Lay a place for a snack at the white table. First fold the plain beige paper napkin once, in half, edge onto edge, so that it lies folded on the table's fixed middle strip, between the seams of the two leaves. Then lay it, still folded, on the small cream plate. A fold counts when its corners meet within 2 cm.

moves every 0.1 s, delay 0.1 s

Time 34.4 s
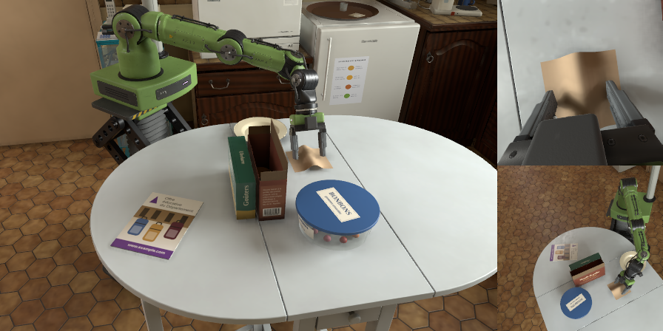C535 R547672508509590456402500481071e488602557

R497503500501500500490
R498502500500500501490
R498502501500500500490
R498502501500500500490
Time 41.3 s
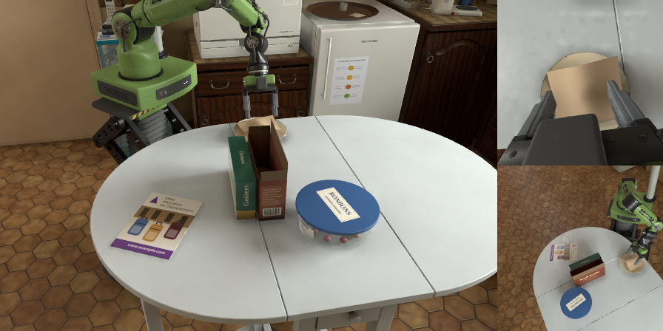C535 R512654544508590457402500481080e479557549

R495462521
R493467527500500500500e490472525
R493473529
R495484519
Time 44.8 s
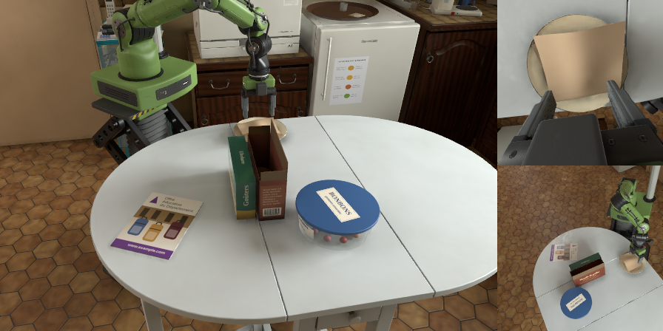C535 R509658550501600496403500477080e471555535

R501498488
R499499496
hold
R499499499500500500500
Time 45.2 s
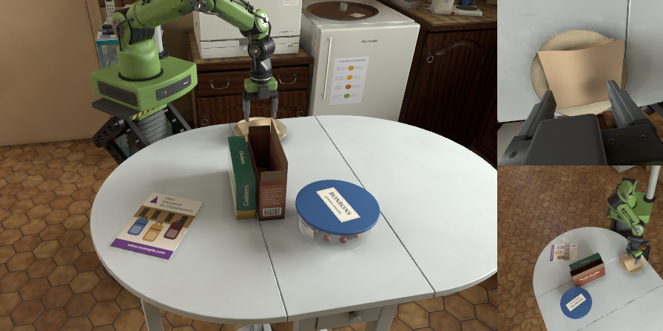C535 R510658545500600500403500477080e469556532

hold
hold
R498506500500500500504
R497514499
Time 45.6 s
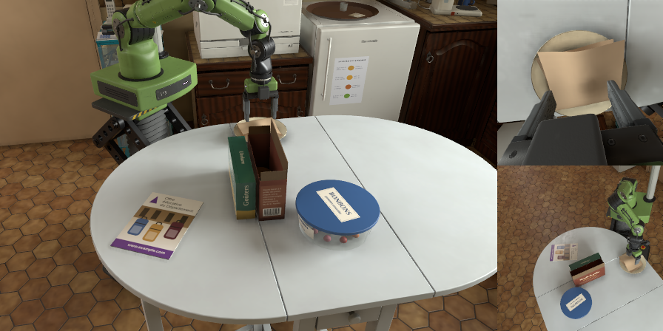C535 R510658545500600500403500477080e469556532

R497516499
R498514499500500500496
R498512500
R498510500500500499488
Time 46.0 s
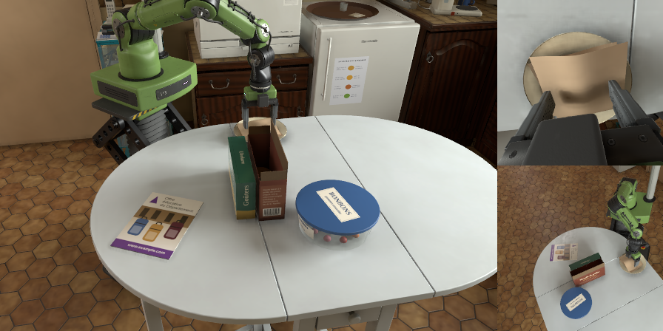C535 R510665545499600500403499477084e471560531

R499508500
R499506500500500500490
R499505501
R500504501500500500490
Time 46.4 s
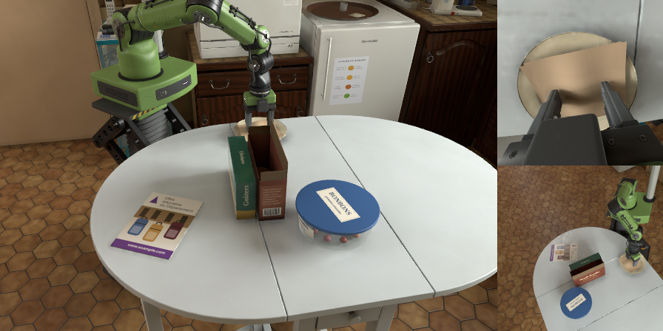C535 R510669545500600500403500477062e472564531

R500503501
R500502501500500500490e501506498
R500502501500500500490
R500501501
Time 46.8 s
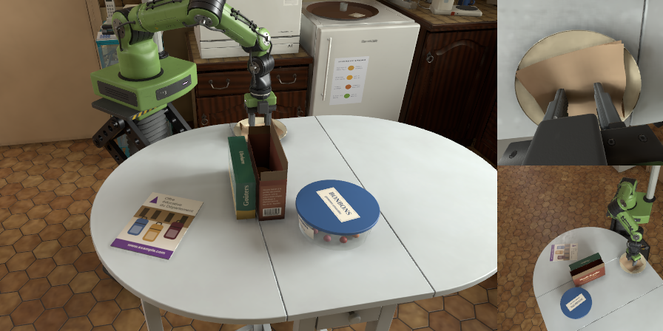C535 R510671546500600500403500477042e473566531

R499500501
hold
hold
R499499500500500500503
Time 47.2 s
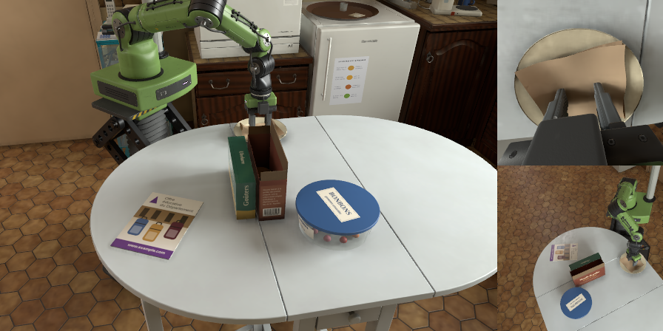C535 R510671546500600500403500477042e473566531

hold
R499499500500500499497
hold
hold
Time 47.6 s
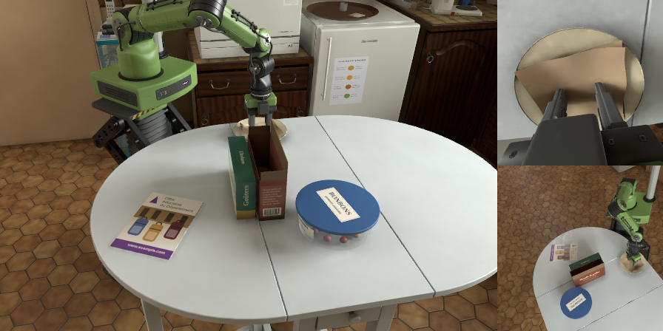C535 R510671546500600500403500477043e473566530

hold
R499496500
R499493500
R499492499
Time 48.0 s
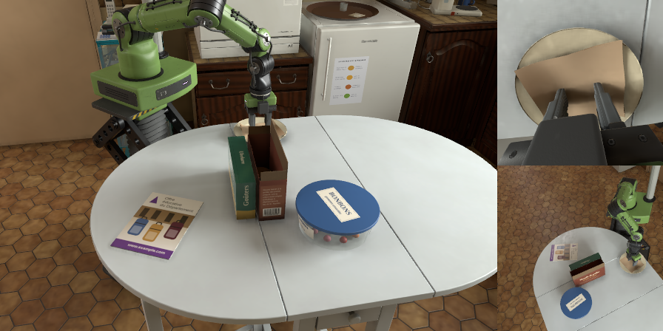C535 R510670546500600500403500477042e473566530

R499491499500500500506
R498490500
R498488500500500500518
R499487500
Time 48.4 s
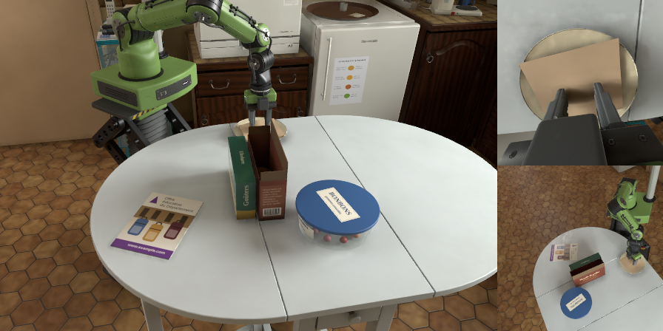C535 R510666546500600500403500477051e471562531

R499485500500500500523
R499484500
R499483500500500500507
R499485500
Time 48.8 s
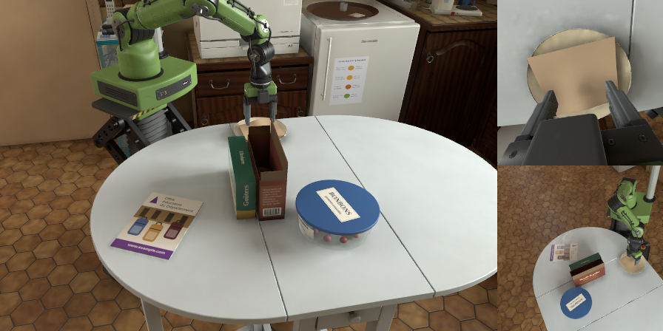C535 R510661546500600500403500477080e470559531

R499487499
R499492500
R499496500
hold
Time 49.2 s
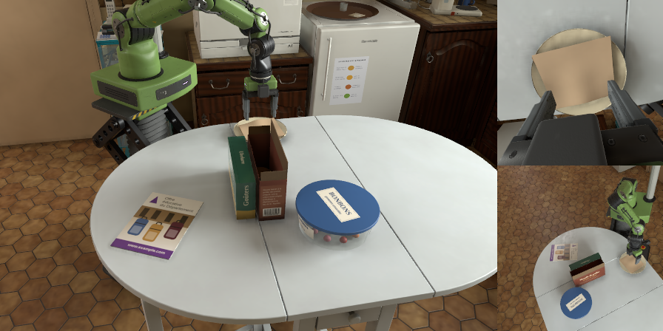C535 R510657546500600500403500477080e469555532

hold
R498483503498500499500
R498468508495500499500
R497461514493500499500
R496463519492500498500
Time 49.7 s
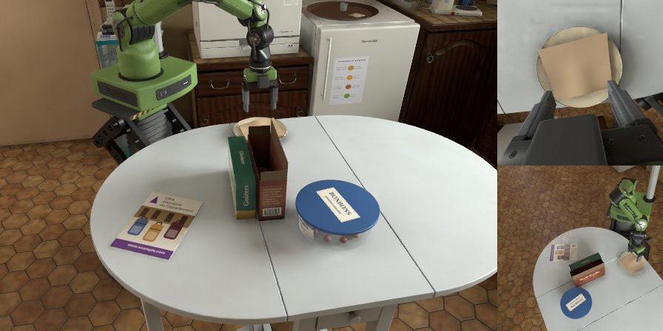C535 R510648548501600495403500477080e467550535

R495467524491500498500e498478525
R494472525492500499500
R496483516495500499500
hold
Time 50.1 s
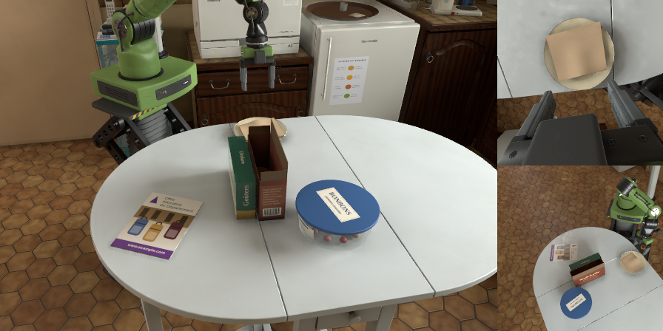C535 R508635558504598483403500477080e466539547

R499499500
hold
hold
hold
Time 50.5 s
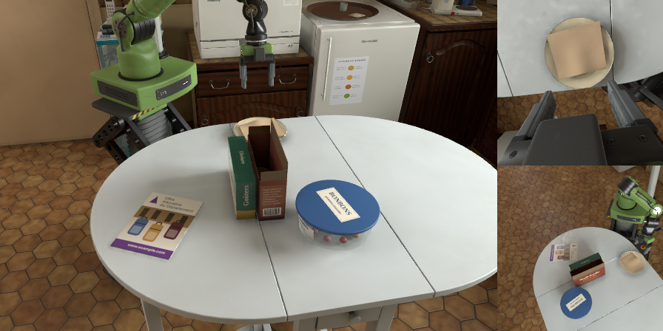C535 R508635558504598483403500477080e466539547

hold
hold
hold
hold
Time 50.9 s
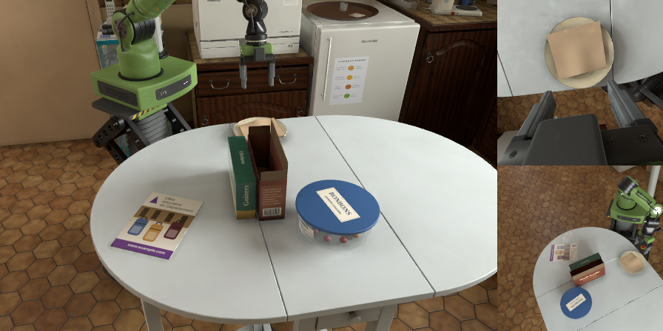C535 R508635558504598483403500477080e466539547

hold
hold
hold
hold
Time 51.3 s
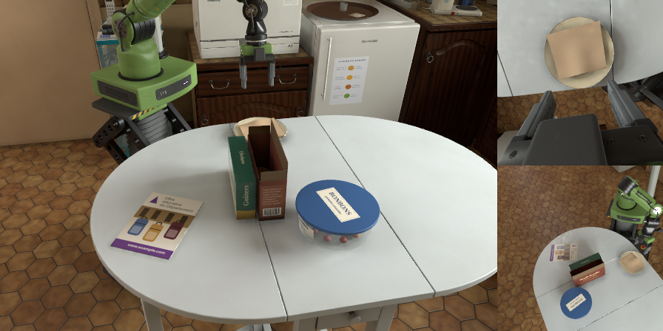C535 R508635558504598483403500477080e466539547

done
